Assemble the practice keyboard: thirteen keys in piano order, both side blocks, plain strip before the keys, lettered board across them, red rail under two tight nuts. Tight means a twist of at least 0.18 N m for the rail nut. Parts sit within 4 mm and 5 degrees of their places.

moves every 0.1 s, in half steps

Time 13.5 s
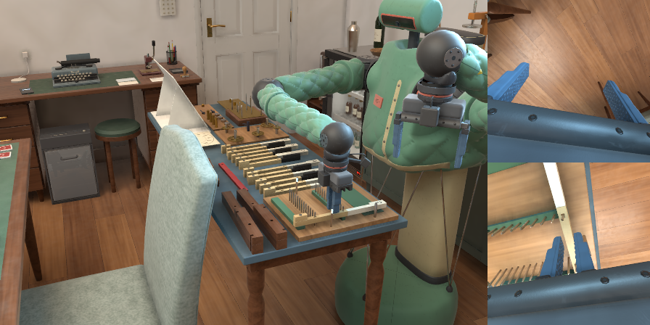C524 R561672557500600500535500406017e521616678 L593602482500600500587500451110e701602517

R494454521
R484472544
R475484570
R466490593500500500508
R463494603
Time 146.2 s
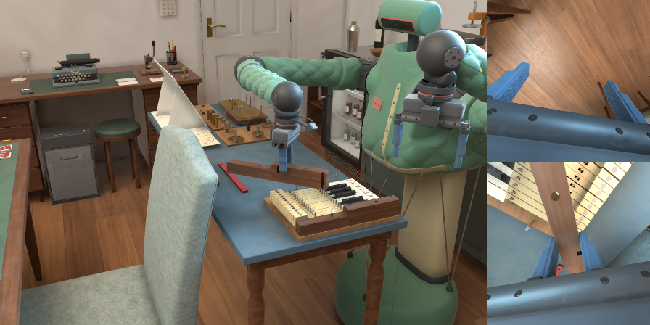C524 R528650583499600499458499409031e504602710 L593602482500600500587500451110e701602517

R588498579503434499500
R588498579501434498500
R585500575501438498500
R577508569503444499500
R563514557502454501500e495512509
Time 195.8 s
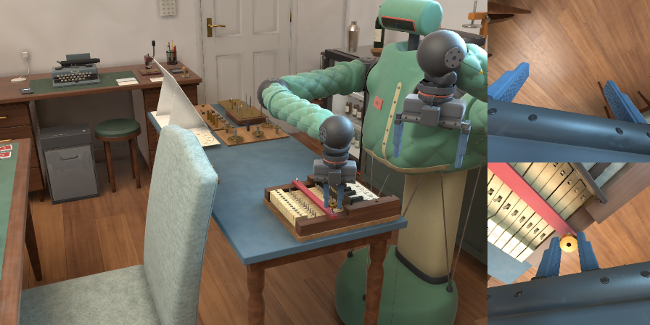C524 R559665550500600500599500484024e525615673 L593602482500600500587500451110e701601517

R501506503
R501506503
R503508504
R503508504
R501508503
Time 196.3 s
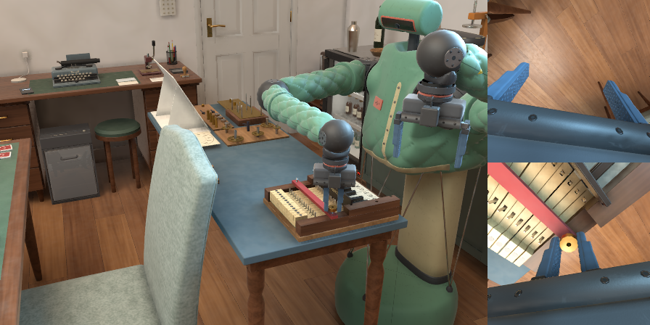C524 R559668550500600500599500484024e525617673 L593602482500600500587500451110e701601517

R501504503
R502500501500500500500
R501496503
hold
hold
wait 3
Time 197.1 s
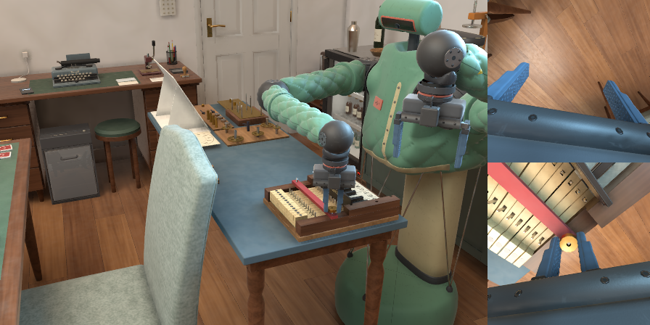C524 R559668550500600500599500484024e525617673 L593602482500600500587500451110e701601517

R502496501500546500500
R502496501500592500500
R503496504500606500500
R503496504500610500500
R503496504500608500500
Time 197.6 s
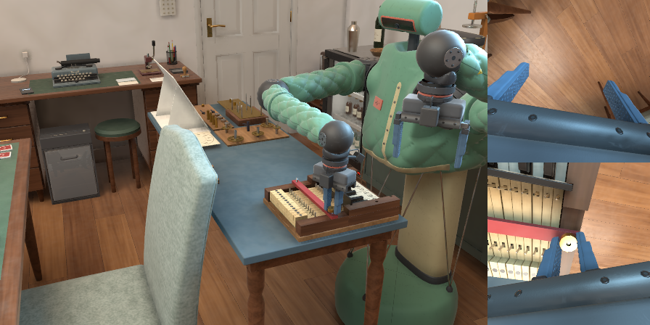C524 R559668550500600500561500421023e525616673 L593602482500600500587500451110e701601517

R503496504500610500500
R503496504500606500500e511514488
R503496504500608500500
R503496504500612500500
R503496504500612500500
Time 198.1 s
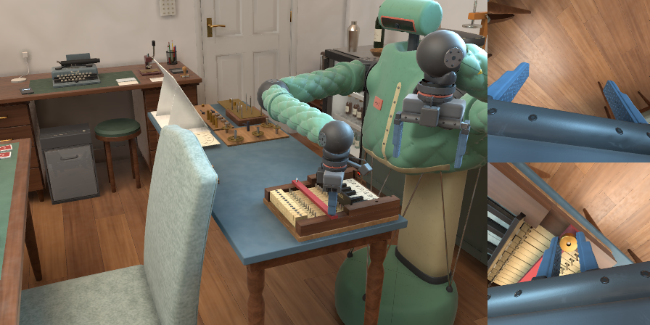C524 R559668550500600500464500407023e525617673 L593602482500600500587500451110e701602517

R503496504500610500500 L503496504
R503496504500610500500
R503496504500608500500
R503496504500608500500
R503496504500610500500
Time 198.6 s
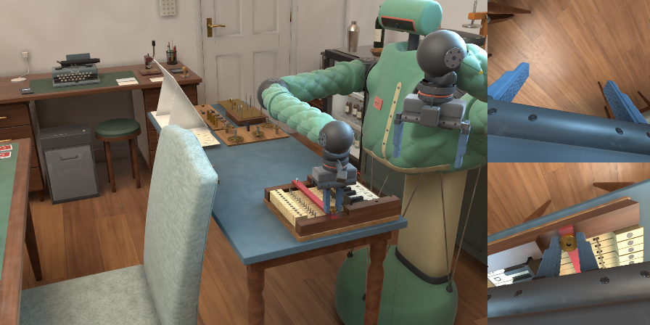C524 R559668550500600500401500485023e525616673 L593602482500600500587500451110e701602517

R503496504500608500500e511516488
R503496504500610500500
R503496504500610500500
R503496504500608500500
R503496504500610500500
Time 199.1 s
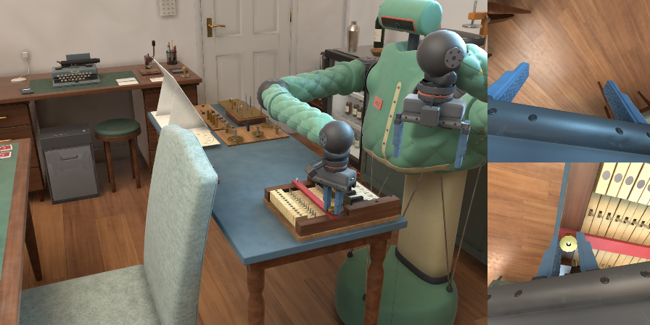C524 R559668550500600500435500576023e525616673 L593602482500600500587500451110e701602517

R503496504500610500500
R503496504500612500500
R503496504500610500500
R503496504500608500500
R503496504500608500500
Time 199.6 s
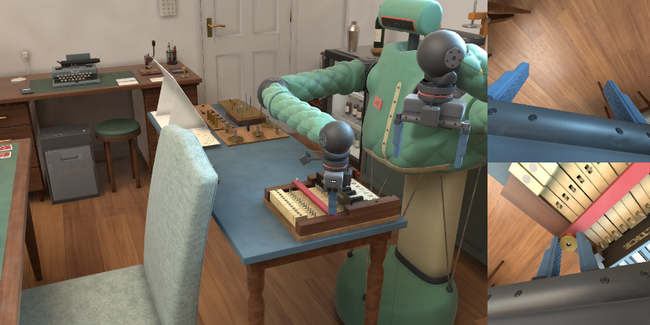C524 R559668550500600500533500594023e525615673 L593602482500600500587500451110e701602517

R501496503500596500514
R501496503500536500512
R501496503500466500500e511516488
R501496503500422500500
R501498503500400500500
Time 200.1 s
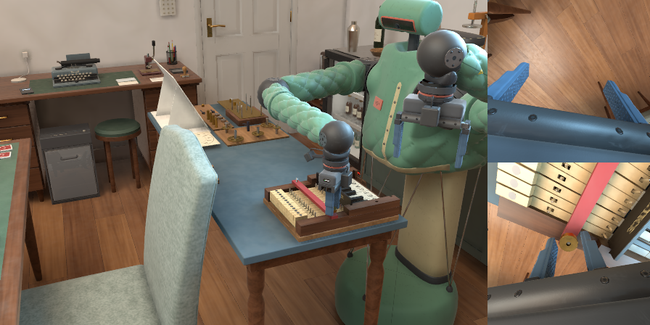C524 R559668550500600500543500590035e525616673 L593602482500600500587500451110e701602517

R501496503500392500500
R503496504500394500500
R503496504500394500500
R501498503500394500500
R501498503500394500500
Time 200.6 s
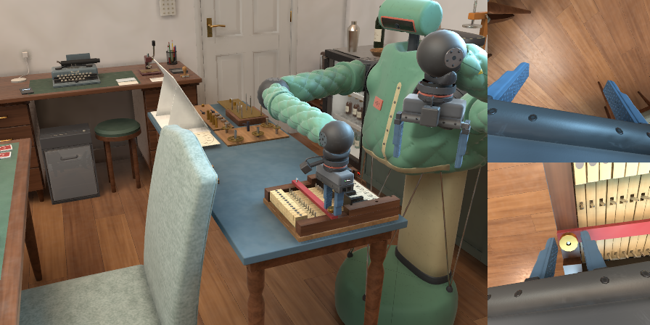C524 R559668550500600500447500585035e525616673 L593602482500600500587500451110e701602517

R501496503500392500500
R501496503500394500500
R501496503498396499500
R501496503498394499500
R501496503500394500500
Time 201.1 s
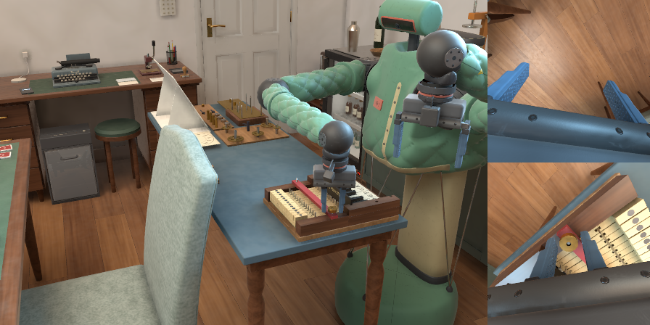C524 R559668550500600500400500501035e525616673 L593602482500600500587500451110e701602517

R503498504500394500500
R503498504500396500500
R501496503500394500500
R501496503500394500500
R501496503500394500500e511516488
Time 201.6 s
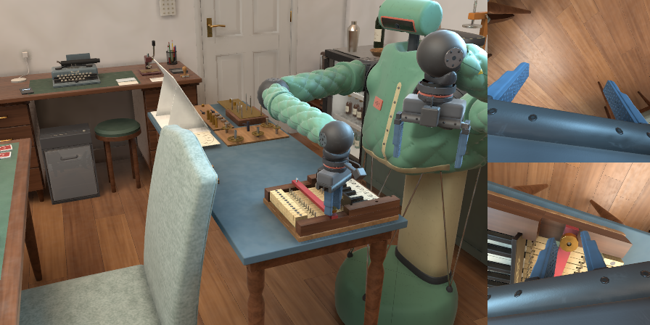C524 R559668550500600500446500416035e525616673 L593602482500600500587500451110e701602517

R501496503500396500500
R502496501500396500500
R502496501500396500500
R501498503500396500500
R501498503500396500500
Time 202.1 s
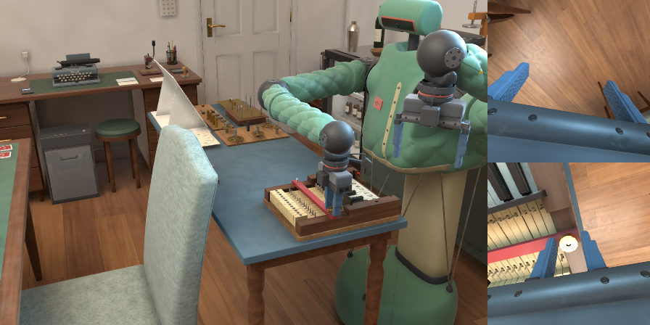C524 R559668550500600500541500409035e525616673 L593602482500600500587500451110e701602517

R501496503500394500500
R503496504500394500500
R503496504500394500500
R501496503500402500465
R501496503500436500500
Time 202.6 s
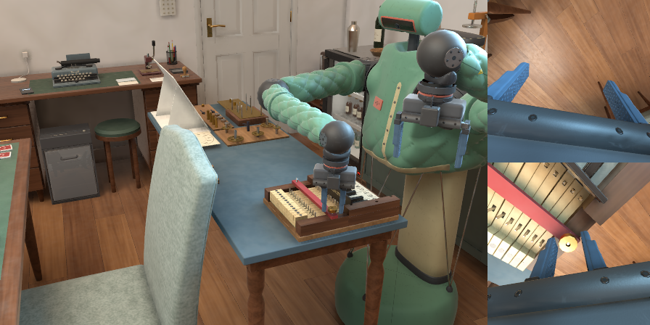C524 R559668550500600500599500483032e525616673 L593602482500600500587500451110e701602517

R501496503500472500500
R501496503500492500500
hold
hold
hold
hold
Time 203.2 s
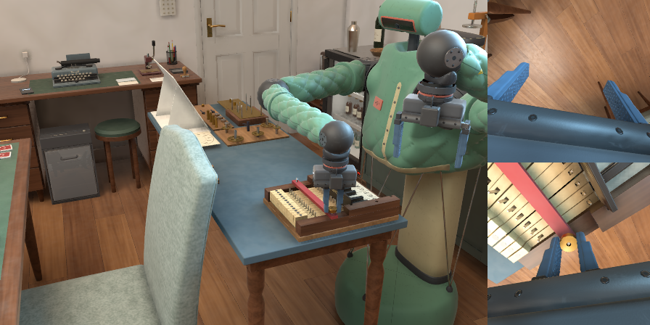C524 R559668550500600500600500496023e525616673 L593602482500600500587500451110e701602517

R501496503500544500500
R501498503500588500500e511516488
R501498503500602500500
R501498503500602500500
R501498503500602500500
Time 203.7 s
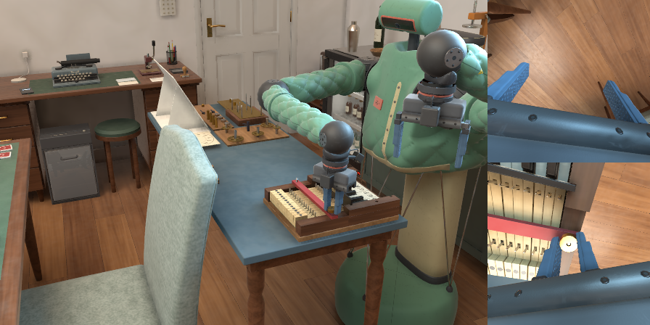C524 R559668550500600500565500424023e525617673 L593602482500600500587500451110e701601517

R501498503500602500500
R501498503500604500500
R501498503500602500500
R501498503500604500500
R501498503499604502500
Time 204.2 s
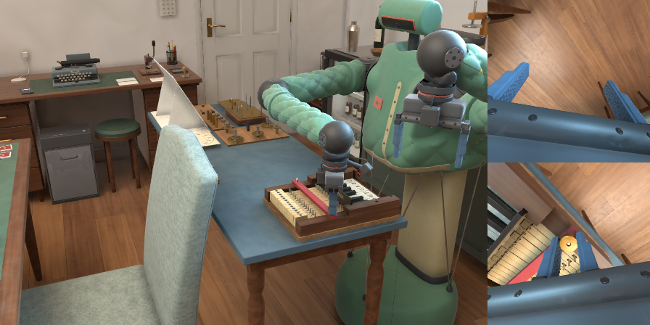C524 R559668550500600500474500403023e525616673 L593602482500600500587500451110e701601517

R501498503499602502500
R501498503500606500500e511514488
R501498503500604500500
R501498503500604500500
R501498503500606500500
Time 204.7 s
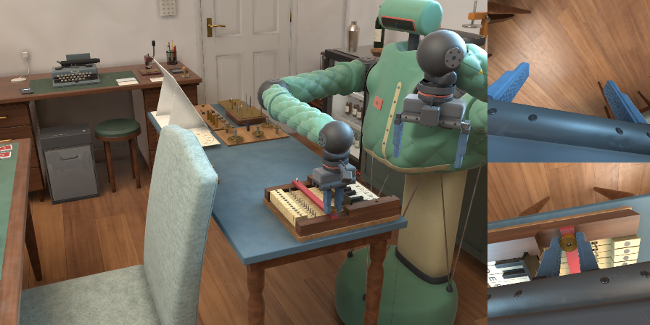C524 R559668550500600500405500469023e525616673 L593602482500600500587500451110e701601517

R502498505500604500500
R502498505500602500500
R503498504500604500500
R503498504500604500500e511514488
R503498504500604500500
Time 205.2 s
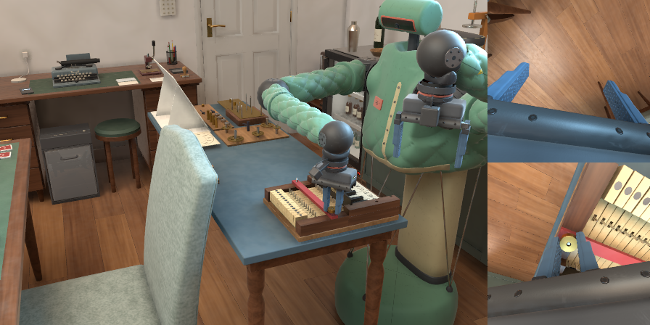C524 R559669550500600500421500561023e525616673 L593602482500600500587500451110e701602517

R503498504500604500500
R503498504500604500500
R503498504500602500500
R503498504500606500500
R503498504500604500500
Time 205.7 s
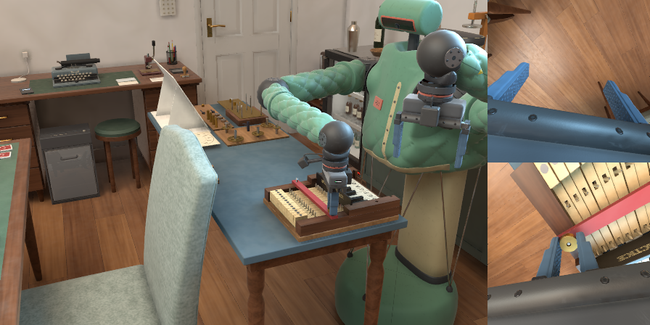C524 R559669550500600500507500600023e525615673 L593602482500600500587500451110e701602517

R503498504500604500500
R503498504500604500500
R503498504500592500515
R503498504500532500512
R503498504500464500500
